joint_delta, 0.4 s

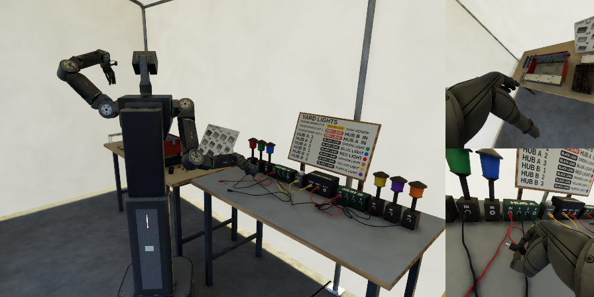R joints -42 2 61 105 38 -35 41, 126 -601 887, 51 -4 -86, 3 -100 6, 3, tips 15 27 90, 15 48 92, 5 37 56, -8 35 49, -18 34 45. L joints -9 131 35 97 116 -70 30, 479 305 1427, 0 0 -100, -100 0 0, 81, tips 13 10 103, 18 -89 104, 3 -90 105, -11 -90 102, -24 -88 86. Torso joints 854. Base. Camera -1611 -324 1570, 96 -5 -28, -6 -100 0

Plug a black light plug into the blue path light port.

R640451534532249416648497t501507497i501494497m500501498r500501498l500501499 L500500501499501499499500 B500500500
